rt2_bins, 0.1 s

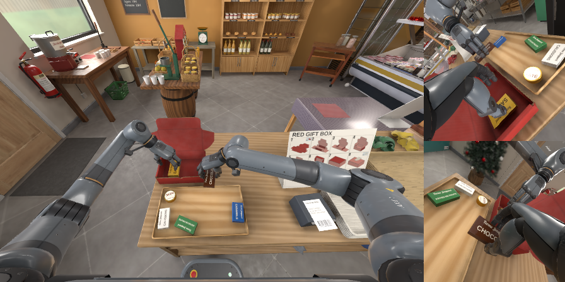R 473 11 938, -1 2 -100, 10 100 2, 44, tips 16 14 123, 26 75 125, 6 75 125, -14 42 56. L 532 213 939, 1 0 -100, 22 98 0, 64, tips 17 -6 124, 27 -87 125, 6 -87 124, -13 -40 66. Base. Head 0 46. Camera 131 0 1521, 70 0 -72, 0 -100 0

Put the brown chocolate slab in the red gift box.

0 135 134 128 128 127 130 176 128 128 128 128 128 128 128 128 128 128 128 128 119 129 130 128 128 115 83 128 128 128 128 128 128 128 128 128 128 128 128 128 128 128 128 128
